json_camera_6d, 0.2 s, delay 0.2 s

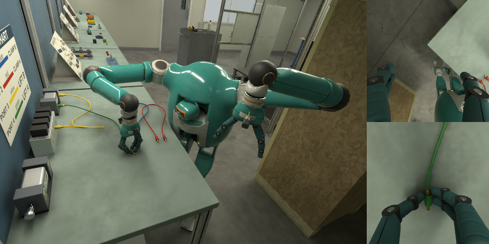R -238 123 903, -12 84 53, 67 -32 66, 13, tips 0 -15 145, 12 14 147, -12 15 147. L 180 70 656, -12 84 53, -90 -33 30, 126, tips 0 75 145, 12 -74 147, -12 -74 147. Base. Camera 629, 12 -84 -53
{"right": {"position": [-0.238, 0.123, 0.903], "rotation": [-0.729, -0.440, 0.525, 0.674, -0.324, 0.664], "gripper": 0.013, "thumb": [0.000, -0.015, 0.145], "index": [0.012, 0.014, 0.147], "middle": [-0.012, 0.015, 0.147]}, "left": {"position": [0.180, 0.070, 0.656], "rotation": [-0.427, 0.437, -0.791, -0.895, -0.325, 0.304], "gripper": 0.126, "thumb": [0.000, 0.075, 0.145], "index": [0.012, -0.074, 0.147], "middle": [-0.012, -0.074, 0.147]}, "base": [0.000, 0.000, 0.000]}

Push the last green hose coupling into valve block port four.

{"right": {"position": [-0.237, 0.124, 0.903], "rotation": [-0.729, -0.440, 0.524, 0.673, -0.326, 0.664], "gripper": 0.000, "thumb": [0.000, -0.005, 0.142], "index": [0.012, 0.006, 0.145], "middle": [-0.012, 0.008, 0.145]}, "left": {"position": [0.180, 0.070, 0.655], "rotation": [-0.428, 0.437, -0.791, -0.895, -0.325, 0.304], "gripper": 0.126, "thumb": [0.000, 0.075, 0.145], "index": [0.012, -0.074, 0.147], "middle": [-0.012, -0.074, 0.147]}, "base": [0.000, 0.000, 0.000]}
